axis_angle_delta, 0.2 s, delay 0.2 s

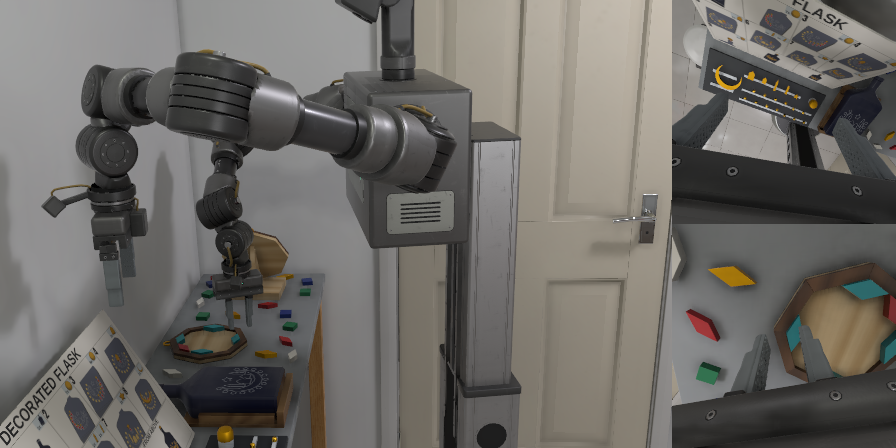R 383 -268 68, 1 0 -100, 97 23 1, 32. L 531 291 395, 0 0 -100, 0 -100 0, 110. Base. Camera 309 1408 814, -9 -95 -29, -99 10 -3

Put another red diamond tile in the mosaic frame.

right position: -7.7 -0.6 -0.1; rotation: 0.11 0.99 0.07 0.3
left position: 0.0 0.0 0.0
base: 0.0 0.0 0.0
